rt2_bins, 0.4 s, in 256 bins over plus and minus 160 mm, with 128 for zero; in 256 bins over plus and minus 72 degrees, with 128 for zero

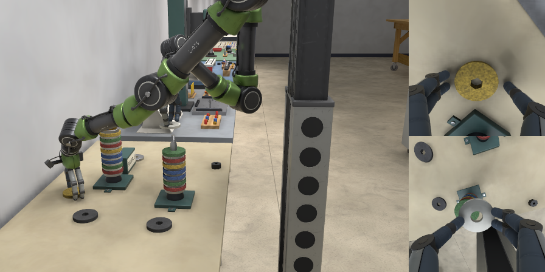R 320 11 273, 0 -1 -100, -19 -98 1, 46, tips 0 -31 145, 12 33 147, -12 32 147. L 667 16 17, -1 0 -100, 60 -80 0, 93, tips 0 56 146, 12 -55 146, -12 -54 147. Base. Camera 82 1358 631, 9 -95 -29, -100 -9 -1

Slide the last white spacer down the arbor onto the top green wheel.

0 120 145 127 128 127 130 191 128 128 128 128 128 128 128 128 128 128 128 128 128 128 128 65 128 128 128 128 128 128 128 128 128 128 128 128
